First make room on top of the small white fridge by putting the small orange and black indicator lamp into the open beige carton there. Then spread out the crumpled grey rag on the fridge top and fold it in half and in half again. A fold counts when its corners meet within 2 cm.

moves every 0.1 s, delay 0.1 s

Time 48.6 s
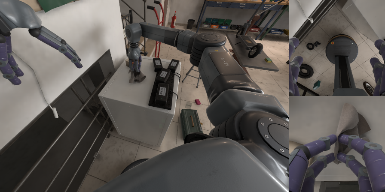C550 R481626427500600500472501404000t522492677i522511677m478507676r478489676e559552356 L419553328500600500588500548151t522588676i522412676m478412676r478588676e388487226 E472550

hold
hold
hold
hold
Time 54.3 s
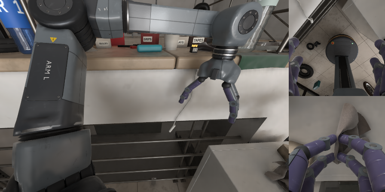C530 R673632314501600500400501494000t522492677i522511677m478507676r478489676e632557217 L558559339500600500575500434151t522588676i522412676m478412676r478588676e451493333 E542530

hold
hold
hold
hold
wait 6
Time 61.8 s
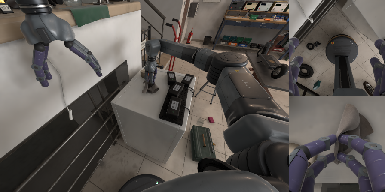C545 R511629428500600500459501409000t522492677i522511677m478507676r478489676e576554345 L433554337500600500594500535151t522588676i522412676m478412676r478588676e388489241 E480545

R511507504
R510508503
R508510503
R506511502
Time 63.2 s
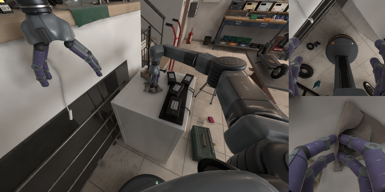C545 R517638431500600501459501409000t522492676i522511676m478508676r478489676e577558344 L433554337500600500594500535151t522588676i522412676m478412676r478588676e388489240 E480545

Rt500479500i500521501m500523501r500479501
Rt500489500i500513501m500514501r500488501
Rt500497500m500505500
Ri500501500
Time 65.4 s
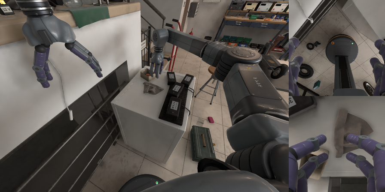C545 R521614430500600501459501409040t522470676i522530676m478530676r478470676e581549343 L433555337500600500594500535151t522588676i522412676m478412676r478588676e388489241 E480545

R501495497
hold
hold
hold
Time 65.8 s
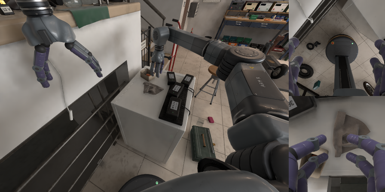C545 R522612429500600501459501409040t522470676i522530676m478530676r478470676e583548342 L433555337500600500594500535151t522588676i522412676m478412676r478588676e388489241 E480545

hold
R499500498500496500500t500496500i500504500m500504500r500496500
R497500497500493500500t500495500i500505500m500505500r500495500
R496501497500490500500
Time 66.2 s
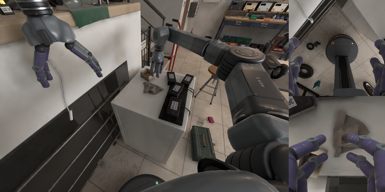C545 R521612429500600501462501407044t522468676i522532676m478532676r478469676e583548342 L433555337500600500594500535151t522588676i522412676m478412676r478588676e388489241 E480545

R496502495500486500500
R495503494500484500500
R495503494499483500500
R494503494499483500500
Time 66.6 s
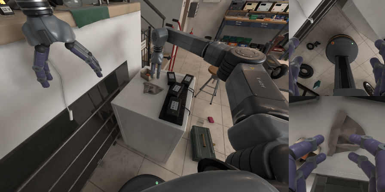C545 R519613427500600500483500401050t522465676i522535676m478534676r478466676e583548342 L433555337500600500594500535151t522588676i522412676m478412676r478588676e388489241 E480545

R494503494500483501500
R495504493500483500500
R495505493500483500500
R495506494500483500500
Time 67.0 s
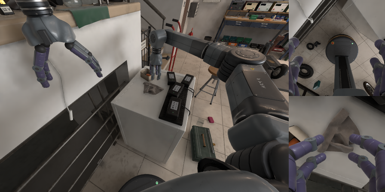C545 R517615424500600500510500401050t522465676i522535676m478535676r478465676e584549342 L433555337500600500594500535151t522588676i522412676m478412676r478588676e388489241 E480545

R495507495500483500500
R495506495500483500500
R494506494499483500500
R494506494499483500500
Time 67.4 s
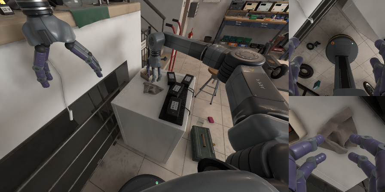C545 R514618421500600500537500407050t522465676i522535676m478535676r478465676e584550342 L433555337500600500594500535151t522588676i522412676m478412676r478588676e388489241 E480545

R494507495500483500500
R494507495500483500500
R495508495500483500500
R495508495500483501500e500498500
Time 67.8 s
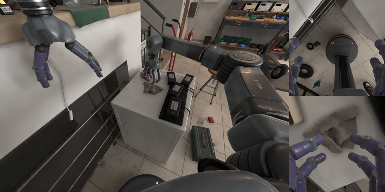C545 R512621419501600499560499420050t522465676i522535676m478535676r478465676e584552342 L433555337500600500594500535151t522588676i522412676m478412676r478588676e388489241 E480545

R495509495500483501500
R495509495500483500500
R496510495500483500500
R496511495500484500500
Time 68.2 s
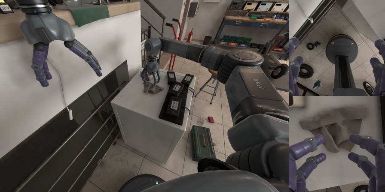C545 R510624417500600499579499439050t522465676i522535676m478535676r478465676e584551342 L433554337500600500594500535151t522588676i522412676m478412676r478588676e388489241 E480545

R497510496500486500500
R497508497500489500500
R497506498500492500500
R498503499500496500500
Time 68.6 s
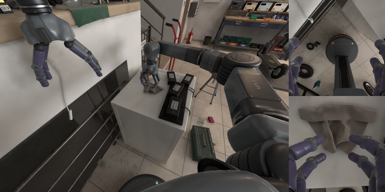C545 R508629415500600499590499456050t522465676i522535676m478535676r478465676e584553342 L433554337500600500594500535151t522588676i522412676m478412676r478588676e388489240 E480545

hold
hold
R500503500
R500507501
R500510501
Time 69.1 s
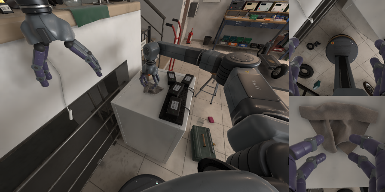C545 R508629415500600499591499458050t522465676i522535676m478535676r478465676e583553342 L433554337500600500594500535151t522588676i522412676m478412676r478588676e388489241 E480545

R501512501501499501500
R501513501
R500513501
R499511500
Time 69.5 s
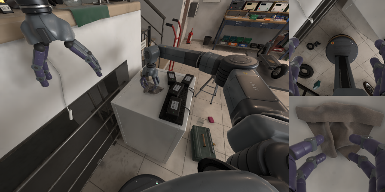C545 R508635416500600500591500459050t522465676i522535676m478535676r478465676e584555342 L433554337500600500594500535151t522588676i522412676m478412676r478588676e388489240 E480545

R499508500
hold
hold
hold
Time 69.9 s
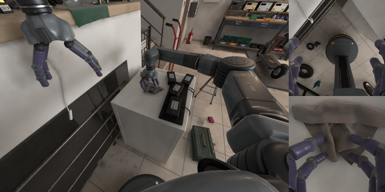C545 R508638416500600500591500459050t522465676i522535676m478535676r478465676e583557342 L433555337500600500594500535151t522588676i522412676m478412676r478588676e388489240 E480545

R500500500
hold
R500501500
R501502500
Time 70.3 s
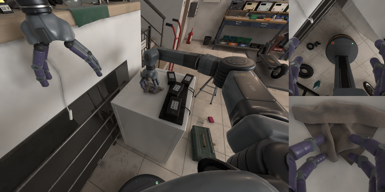C545 R508638416500600500591501459050t522465676i522535676m478535676r478465676e583557342 L433554337500600500594500535151t522588676i522412676m478412676r478588676e388489240 E480545

R501503500
R501504501
R500504501
R500505500500501500500
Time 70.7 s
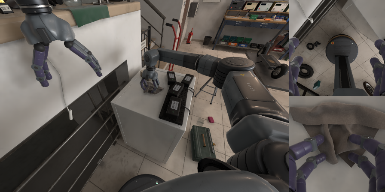C545 R508640416500600500591500459050t522465676i522535676m478535676r478465676e583557342 L433554337500600500594500535151t522588676i522412676m478412676r478588676e388489241 E480545

R500504500
R500504500
R500503500
R501503500
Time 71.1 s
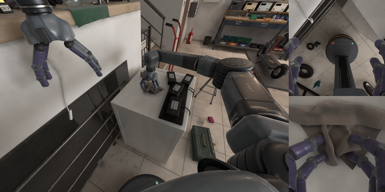C545 R508642416499600500591501458050t522465676i522535676m478535676r478466676e582558342 L433554337500600500594500535151t522588676i522412676m478412676r478588676e388489241 E480545

R500500500
hold
hold
hold
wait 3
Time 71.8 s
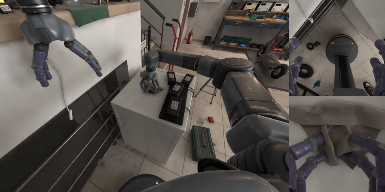C545 R508642416499600500591501458050t522465676i522535676m478534676r478466676e582558343 L433554337500600500594500535151t522588676i522412676m478412676r478588676e388489241 E480545

R500501500r500499501
hold
R500502499
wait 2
Rt500498500i500503500m500503500r500496500
R499502498t500489500i500512500m500513500r500487500
R497502496t500481500i500524500m500524500r500475500
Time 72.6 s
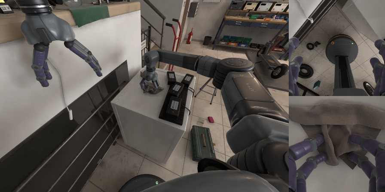C545 R508642416499600500591501458053t522464676i522536676m478536676r478464676e583558342 L433554337500600500594500535151t522588676i522412676m478412676r478588676e388489241 E480545

R496502494t500476500i500534498m500534498r500465498
R496502494t500480500i500534497m500534497r500465497
R497502494i500526496m500526496r500474495
R497501494i500507500m500504500r500491499
